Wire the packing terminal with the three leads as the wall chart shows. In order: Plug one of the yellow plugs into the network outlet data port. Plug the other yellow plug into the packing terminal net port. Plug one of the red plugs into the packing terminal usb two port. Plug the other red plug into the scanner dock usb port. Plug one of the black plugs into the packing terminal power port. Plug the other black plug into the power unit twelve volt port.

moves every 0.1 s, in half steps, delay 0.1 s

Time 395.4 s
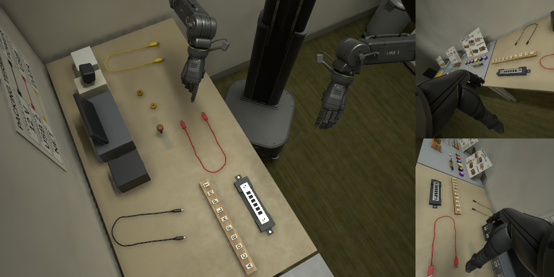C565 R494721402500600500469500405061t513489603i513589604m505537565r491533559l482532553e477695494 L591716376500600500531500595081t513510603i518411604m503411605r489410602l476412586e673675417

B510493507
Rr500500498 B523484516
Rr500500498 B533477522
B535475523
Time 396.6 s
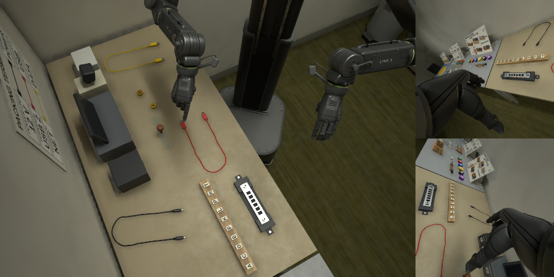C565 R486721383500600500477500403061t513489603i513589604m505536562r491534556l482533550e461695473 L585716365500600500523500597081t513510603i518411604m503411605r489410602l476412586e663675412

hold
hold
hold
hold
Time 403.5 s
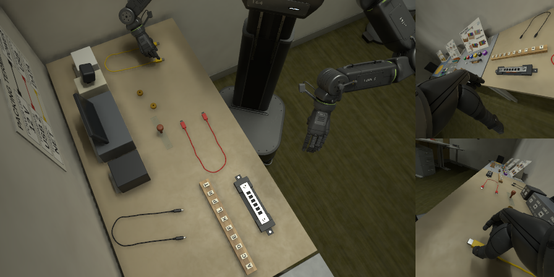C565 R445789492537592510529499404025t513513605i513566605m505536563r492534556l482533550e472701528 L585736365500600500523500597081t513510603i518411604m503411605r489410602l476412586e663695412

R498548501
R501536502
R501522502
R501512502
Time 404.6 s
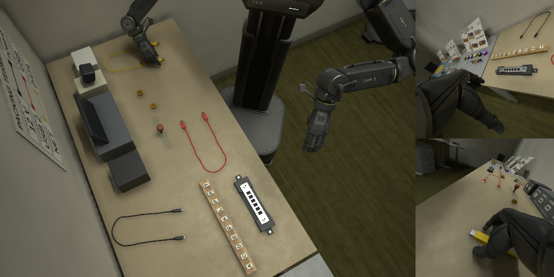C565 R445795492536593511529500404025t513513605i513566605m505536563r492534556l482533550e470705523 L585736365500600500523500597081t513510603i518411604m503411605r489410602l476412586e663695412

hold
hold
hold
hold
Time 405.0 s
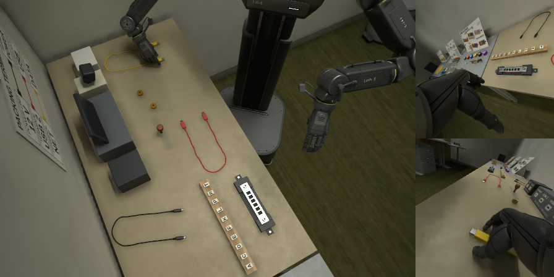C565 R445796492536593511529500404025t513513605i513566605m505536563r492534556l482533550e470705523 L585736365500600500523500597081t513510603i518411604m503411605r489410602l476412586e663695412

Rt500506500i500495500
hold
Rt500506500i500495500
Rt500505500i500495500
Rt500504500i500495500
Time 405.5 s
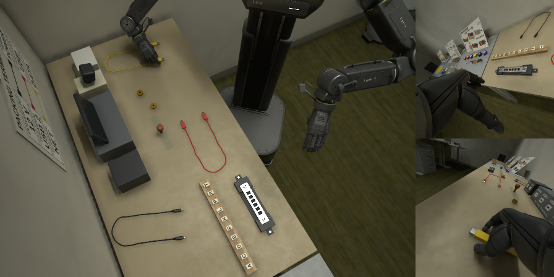C565 R445796492536593511529500404016t513520605i513561606m505536563r492534556l482533550e470705523 L585736365500600500523500597081t513510603i518411604m503411605r489410602l476412586e663695412

Rt500504500i500494500
Rt500504500i500494500
Rt500504500i500494500
Rt500505500i500494500
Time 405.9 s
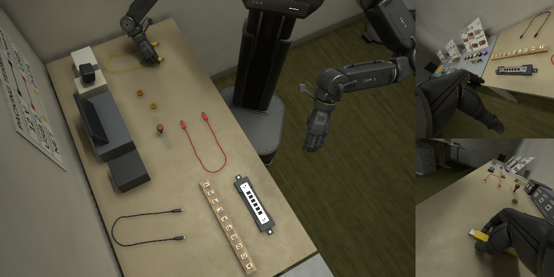C565 R445796492536593511529500404007t513525605i513553606m505536563r492534556l482533550e470705523 L585736365500600500523500597081t513510603i518411604m503411605r489410602l476412586e663695412

Rt500505500
Rt501516495i502484494m500500499r500500499l500500499
Rt503530485i506469483m500500497r500500497l500500498
Rt506540474i509461471l501500498
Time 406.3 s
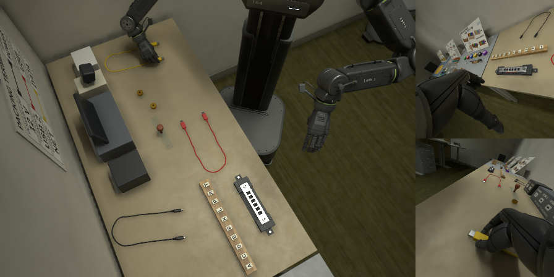C565 R445796492536593511529500404004t513527604i513550605m505536561r492534554l482533549e470705523 L585736365500600500523500597081t513510603i518411604m503411605r489410602l476412586e663695412

Ri509462472m500500497l501501498
Rt506541474i509461472m500500497r500500498l501501498
Rt506539476i509459471r500500498
Rt506537477i510457470m500500497r500500498l500500498
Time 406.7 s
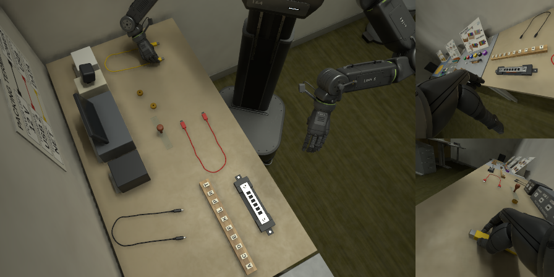C565 R445796492536593511529500404002t512530603i513553606m505537558r492534552l482534547e470705523 L585736365500600500523500597081t513510603i518411604m503411605r489410602l476412586e663695412

hold
Rm500500497r500500498l500500498
hold
R501498502
Rm500501498r500501498l500501498
hold
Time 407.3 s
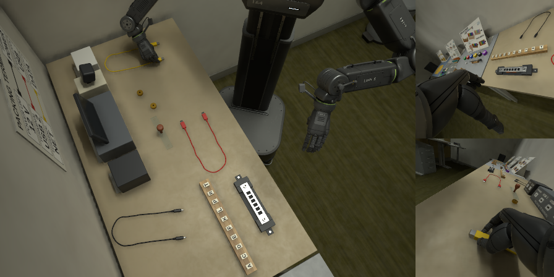C565 R445796492536593511529500404002t512530603i513553606m505537554r492534549l482534544e470705523 L585736365500600500523500597081t513510603i518411604m503411605r489410602l476412586e663695412

hold
R501492502
R501482502
R500468500t507536478r500501499
R500458500
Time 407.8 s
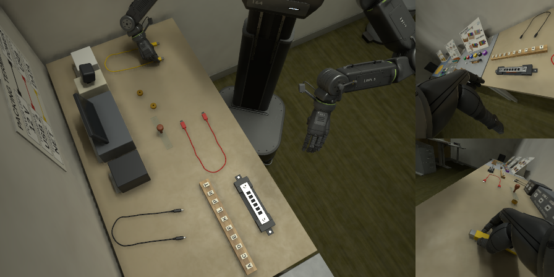C565 R445793492536593511529500404002t512530603i513553606m505538553r492535547l482535543e470704525 L585736365500600500523500597081t513510603i518411604m503411605r489410602l476412586e663695412

R498452501
R498448501
R499454498
R499462498
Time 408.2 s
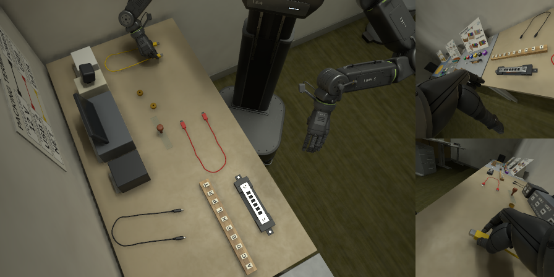C565 R444787492536593511530500404002t513530603i513553606m505538553r492535547l482535543e471699529 L585736365500600500523500597081t513510603i518411604m503411605r489410602l476412586e663695412

R499476498
hold
R502494499
hold
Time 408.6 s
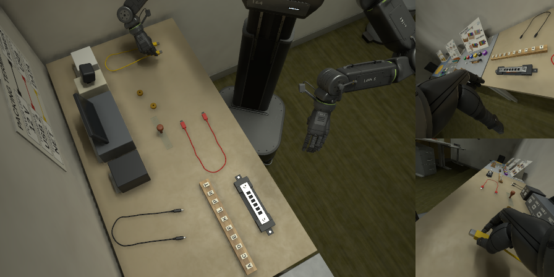C565 R444783492536593511529500404002t513530603i513553606m505538553r492535547l482535543e471697531 L585736365500600500523500597081t513510603i518411604m503411605r489410602l476412586e663695412

hold
hold
hold
hold
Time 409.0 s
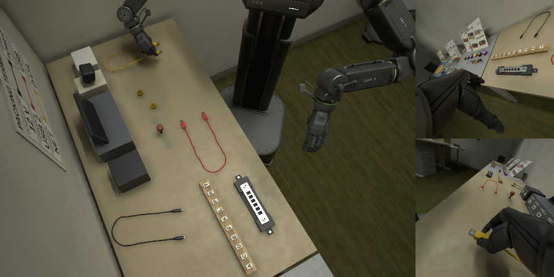C565 R444783492536593511529500404002t513530603i513553606m505538553r492535547l482535543e471697531 L585736365500600500523500597081t513510603i518411604m503411605r489410602l476412586e663695412

R498494501500506500500
R496488500500512500500e503488510
R493480500500522500500
R490476499500530500500
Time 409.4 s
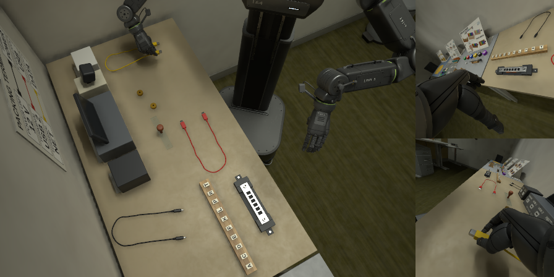C565 R443782492537592509524500403002t513530603i513553606m505538553r492535547l482535543e471696532 L585736365500600500523500597081t513510603i518411604m503411605r489410602l476412586e663695412

R486470497498538501500
R482468497500542500500
R481472495500546500500
R481480495500546500500e542508519
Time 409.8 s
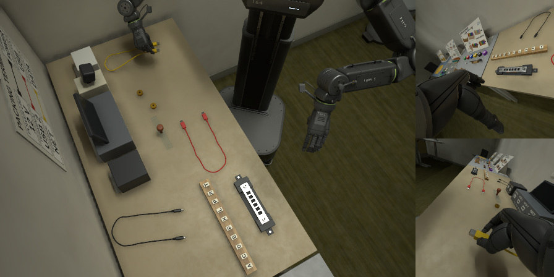C565 R441777491538593502504500400002t513530603i513553606m505538553r492535547l482535543e475694536 L585736365500600500523500597081t513510603i518411604m503411605r489410602l476412586e663695412

R480486498498548501500e553522515
R481490500498548501500e557528510
R479492501499548503500
R479494501501548502500
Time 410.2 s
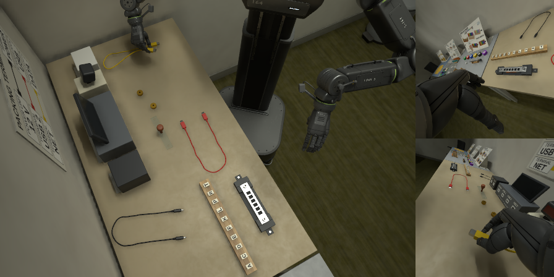C565 R438775490537593492478500402002t513530603i513553606m505538553r492535547l482535543e483697538 L585736365500600500523500597081t513510603i518411604m503411605r489410602l476412586e663695412

R478496502501548502500e543518505
R476496503500548500500t505535479i510457469r499501500e547524500
R475496506498548501500
R475494506498548501500
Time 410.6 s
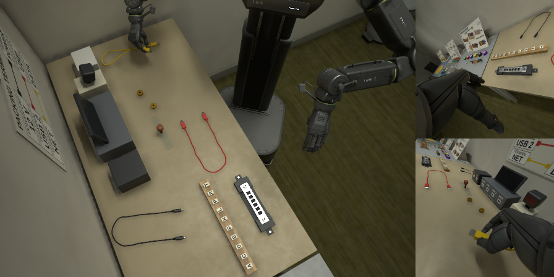C565 R434775490533593483454500411002t513530603i513553605m505538553r491536547l482535543e489700538 L585736365500600500523500597081t513510603i518411604m503411605r489410602l476412586e663695412

R476494507501548502500
R475494508501548502500e536512502
R476496510501548502500e540518497
R473498509501548502500
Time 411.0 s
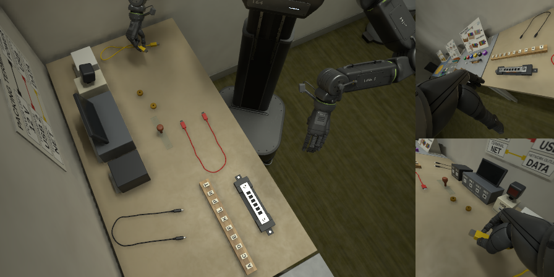C565 R429774491528593475433500426002t513530603i513553605m505538553r491536547l482535543e494701539 L585736365500600500523500597081t513510603i518411604m503411605r489410602l476412586e663695412

R474498511501548502500
R475498508501548502500
R475496508499548503500
R475496508499548503500
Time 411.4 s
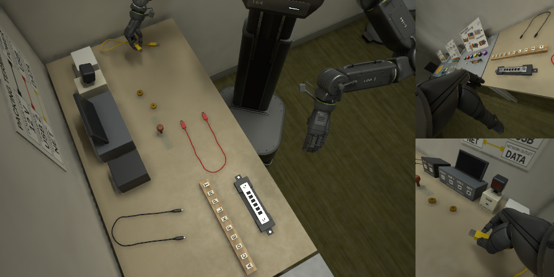C565 R425774492520593470416500446002t513530603i513553605m505538553r491536547l482535543e499702539 L585736365500600500523500597081t513510603i518411604m503411605r489410602l476412586e663695412

R473498509500548500500
R473498509500548500500
R473498509500548500500
R475500508499548503500e517514490
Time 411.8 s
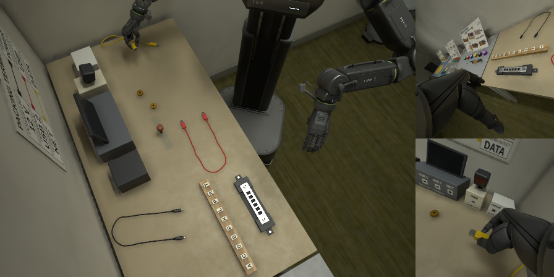C565 R421774493512593466405501469002t513530603i513553605m505538553r491536547l482535543e501703539 L585736365500600500523500597081t513510603i518411604m503411605r489410602l476412586e663695412

R475502508499548503500
R474502507499548503500
R474502507501548502500
R474504507501548502500
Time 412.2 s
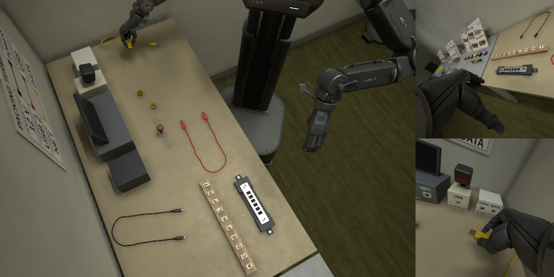C565 R416774494502593464400500494002t513530603i513553605m505538553r491536547l482535543e504708535 L585736365500600500523500597081t513510603i518411604m503411605r489410602l476412586e663695412

R475506508501548502500
R475506508499548503500
R476508510500548504500
R476510510500548504500
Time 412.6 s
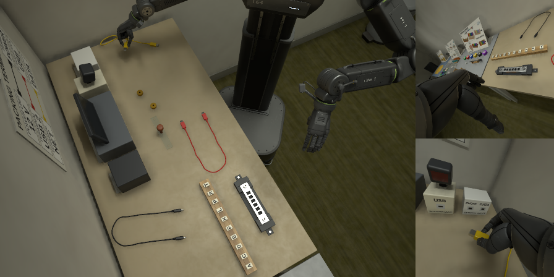C565 R411775496490593465402498522002t513530603i513553605m505538553r491536547l482535543e509717525 L585736365500600500523500597081t513510603i518411604m503411605r489410602l476412586e663695412

R476512510502548503500
R476512510502550503500
R476512510502550503500
R476512510502550503500
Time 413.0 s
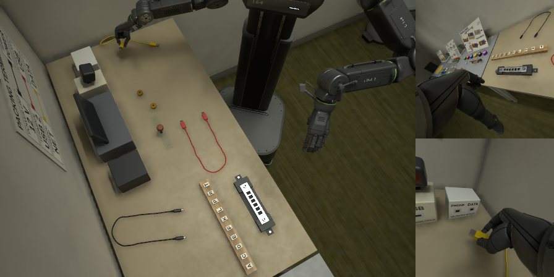C565 R406777497480593469412496546002t513530603i513553605m505538553r491536547l482535543e510725511 L585736365500600500523500597081t513510603i518411604m503411605r489410602l476412586e663695412

R476514510502548503500
R476514510502548503500
R475514508504548502500
R475512508504548502500
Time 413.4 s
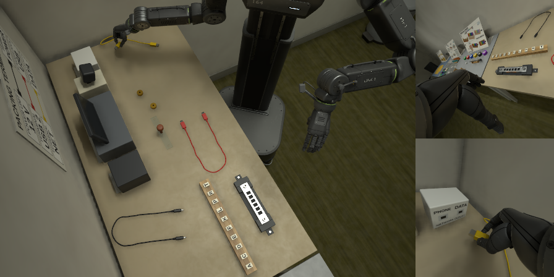C565 R403778499472593475424495565002t512530603i513553605m505538553r491536547l482535543e508730497 L585736365500600500523500597081t513510603i518411604m503411605r489410602l476412586e663695412

R476510507504546502500
R478510506504542502500
R481508507504536502500
R484506505503528501500i510457468
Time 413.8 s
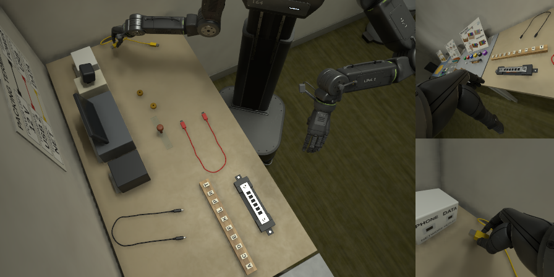C565 R399780500466592484441492580002t512530603i513553605m505538553r491536547l482535543e503732484 L585736365500600500523500597081t513510603i518411604m503411605r489410602l476412586e663695412

hold
hold
hold
hold
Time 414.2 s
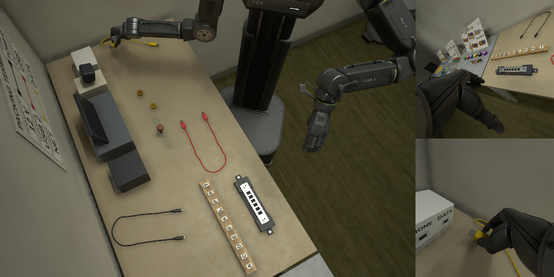C565 R397780501464593487447492585002t512530603i513553605m505538553r491536547l482535543e500732481 L585736365500600500523500597081t513510603i518411604m503411605r489410602l476412586e663695412

hold
R495504499500502500500
R489508497500506500500
R480514494500510500500
R472520491503514501500
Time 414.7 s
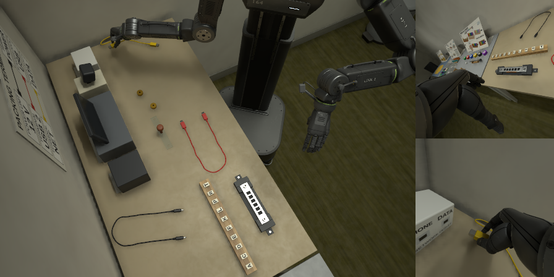C565 R396781500464593488449492585002t512530603i513553605m505538553r491536547l482535543e498732479 L585736365500600500523500597081t513510603i518411604m503411605r489410602l476412586e663695412

R463524489503516501500
R458528488502518499500
R454526486502518499500
R455522483502514499500
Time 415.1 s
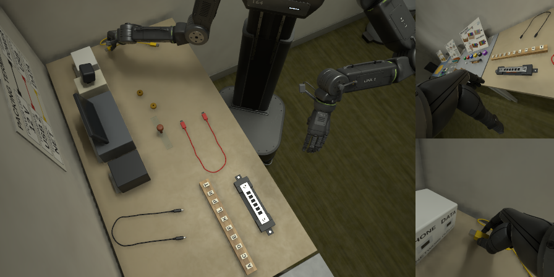C565 R391785499463593492456491589002t512530603i513553605m505538553r491536547l482535543e489730474 L585736365500600500523500597081t513510603i518411604m503411605r489410602l476412586e663695412

R456516482502510499500
R459512483
R467506485
R475502489
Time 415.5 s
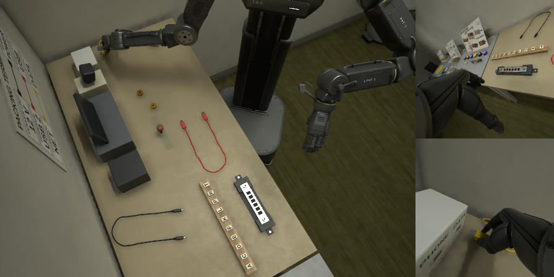C565 R384788496464593494461490592002t512530603i513553605m505538553r491536547l482535543e480726472 L585736365500600500523500597081t513510603i518411604m503411605r489410602l476412586e663695412

R486500492
R493500497
Rt507535480
hold
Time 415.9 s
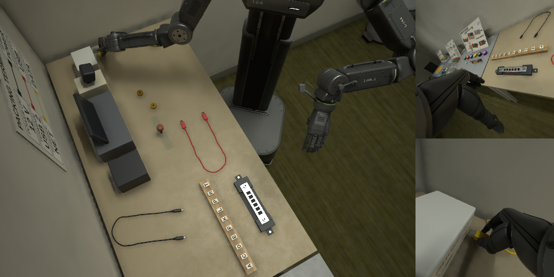C565 R381788494464593495461490592002t512530603i513553605m505538553r491536547l482535543e478725472 L585736365500600500523500597081t513510603i518411604m503411605r489410602l476412586e663695412

hold
hold
hold
hold
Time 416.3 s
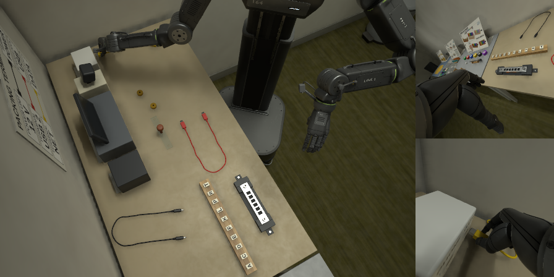C565 R381789494464593495461490592002t516530604i513552605m505538553r491536547l482535543e478725472 L585736365500600500523500597081t513510603i518411604m503411605r489410602l476412586e663695412

Rt502536479i511458469
hold
hold
hold
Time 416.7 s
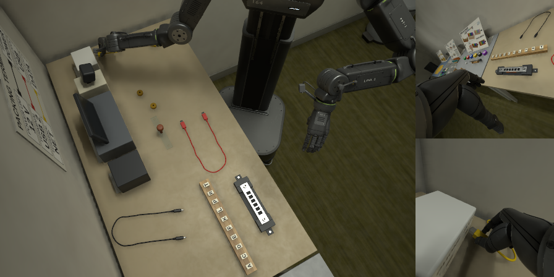C565 R381789494464593495461490592002t517530604i513552605m505538553r491536547l482535543e478725472 L585736365500600500523500597081t513510603i518411604m503411605r489410602l476412586e663695412

hold
R500498500500498500500t500535479
R500498500500494500500
R500498500503488501500
R500498500504484500500
R498498501504480500500
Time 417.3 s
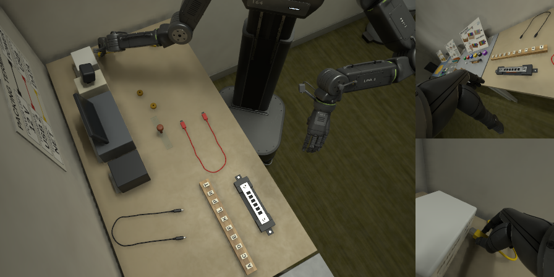C565 R381788494464593494458490590002t516530604i513552605m505538553r491536547l482535543e479726473 L585736365500600500523500597081t513510603i518411604m503411605r489410602l476412586e663695412

R498498501506476499500
R500498500506476499500t500535479i510457468
R500498500504476500500
R501498502503482498500
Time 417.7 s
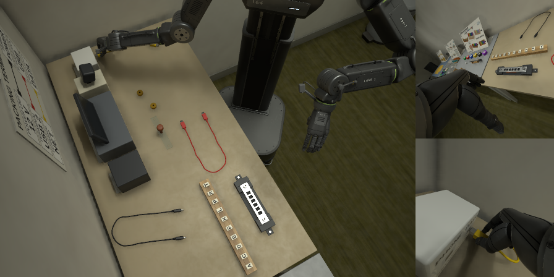C565 R381788494466594493447487584002t514530604i513552605m505538553r491536547l482535543e480727476 L585736365500600500523500597081t513510603i518411604m503411605r489410602l476412586e663695412

R501498502502486499500
R501498502502490499500
Rt509534481
hold
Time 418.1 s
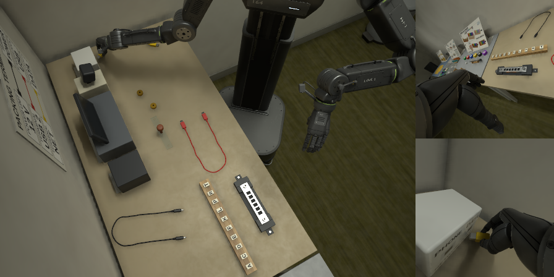C565 R381788494467594491441486579000t501533601i515550604m505538553r491536547l482535543e481727477 L585736365500600500523500597081t513510603i518411604m503411605r489410602l476412586e663695412

Rt519532482
Rt520534479i507464474
Rt524528484i505481485
Rt508513492i498507511
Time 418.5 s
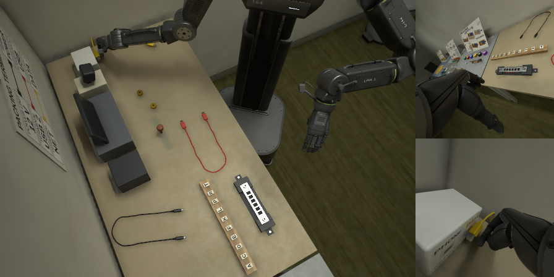C565 R381788494467594491440486579000t510553592i521515583m505539552r491536547l482535543e481727478 L585736365500600500523500597081t513510603i518411604m503411605r489410602l476412586e663695412

Rt503479513i493531523m500497511r501498509l501498508
Ri494526519m500497510
Rt503478509i495525514m500498505r500499504l500499504
R505490501500498500500t503481504i497524505m500500503r500500502l500500502
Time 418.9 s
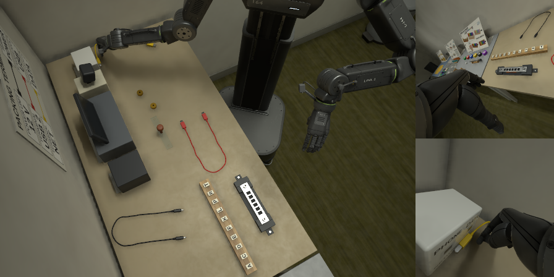C565 R381788494467594491440486579000t508543601i516532601m505536561r492534555l483533549e481727478 L585736365500600500523500597081t513510603i518411604m503411605r489410602l476412586e663695412

R510478501499496498500t504475504i497528504
R516458504497492495500t504473505i497527504l500500501
R524442504496488493500t504484502i498518501
R530442507497482490500e543514540
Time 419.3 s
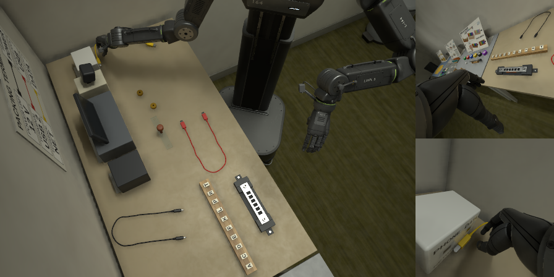C565 R383783494469595490438488577018t512517605i513560605m505536563r492534556l482533550e485728479 L585736365500600500523500597081t513510603i518411604m503411605r489410602l476412586e663695412

R536450506497476490500t501497500
R539464507499470491500
R543474505499466491500
R543478505501462490500
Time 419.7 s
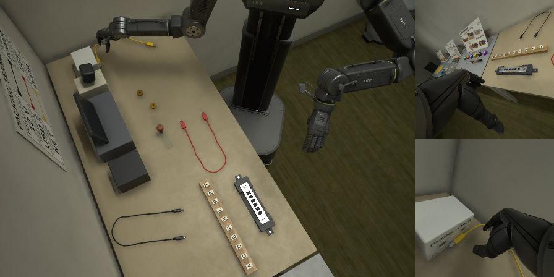C565 R388777495475596486429491570023t513515605i512564605m505536563r492534556l482533550e492730487 L585736365500600500523500597081t513510603i518411604m503411605r489410602l476412586e663695412

R544482504501460490500
R546484503502458492500
R546486503502456492500
R546488503505454492500
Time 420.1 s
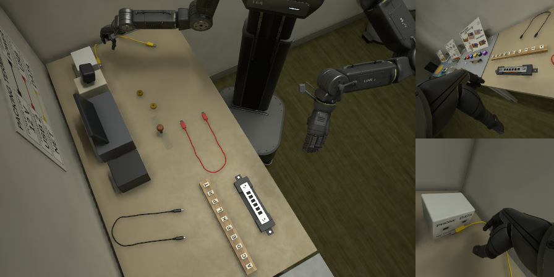C565 R395774495483597482415494553023t513514605i512564605m505536563r492534556l482533550e498730497 L585736365500600500523500597081t513510603i518411604m503411605r489410602l476412586e663695412

R546490503505452492500
R549492503505450492500
R549494503505448492500
R549492503506448494500
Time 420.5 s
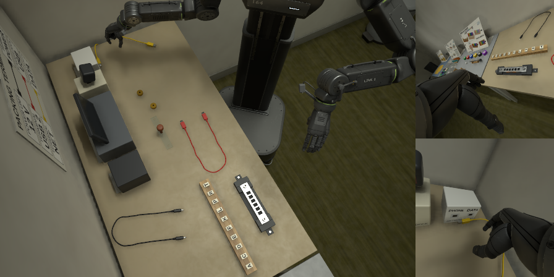C565 R402773495491598482405497530023t513514605i512564605m505536563r492534556l482533550e503726509 L585736365500600500523500597081t513510603i518411604m503411605r489410602l476412586e663695412

R547492504506448494500
R547494504507448496500
R546494507505448497500
R545496508506448499500
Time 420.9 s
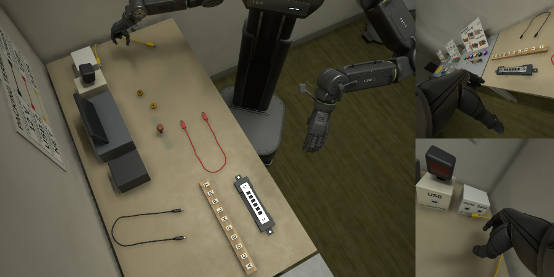C565 R410772495498599485400499502023t513514605i512564605m505536563r492534556l482533550e506720520 L585736365500600500523500597081t513510603i518411604m503411605r489410602l476412586e663695412

R544496511506448499500
R541498513506448499500
R540498516504450500500
R536500518505452501500
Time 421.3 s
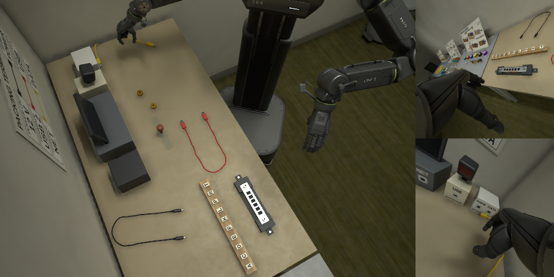C565 R417771497503599489404500471023t513514605i512564605m505536563r492534556l482533550e507712531 L585736365500600500523500597081t513510603i518411604m503411605r489410602l476412586e663695412

R536502520505452501500
R532504523504452502500
R529508525504452502500
R528514527504452502500
